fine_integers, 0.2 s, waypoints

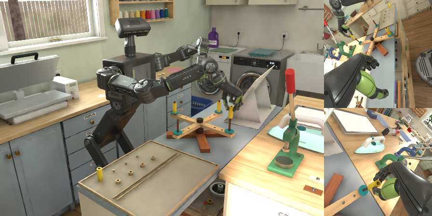R 668 -73 200, -3 5 -100, 90 43 -1, 13, tips 14 33 124, 23 61 125, 6 60 125, -10 43 56, -22 42 51. L 317 290 205, -1 0 -100, -46 89 0, 72, tips 15 -3 124, 21 -90 125, 4 -90 126, -12 -91 121, -28 -93 108. Base. Camera 1088 -1209 663, -54 76 -36, 82 57 -2
66824,-7292,20047,-16554,-26124,-385,1277,1444,3266,12423,2309,6077,12521,574,6009,12525,-1012,4253,5598,-2194,4210,5055,31740,29041,20503,7475,-30447,18,7216,1519,-320,12420,2111,-9045,12533,424,-9028,12551,-1243,-9136,12144,-2814,-9293,10792,0,0,0

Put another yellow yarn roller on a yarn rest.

66819,-7356,19831,-16549,-26128,-388,39,1493,3963,12205,2252,5728,12399,571,5677,12388,-1062,4205,5662,-2137,4163,5086,31742,29037,20503,7478,-30455,0,7191,1524,-311,12499,2123,-9031,12583,429,-9035,12546,-1236,-9108,12124,-2809,-9313,10790,1,0,1
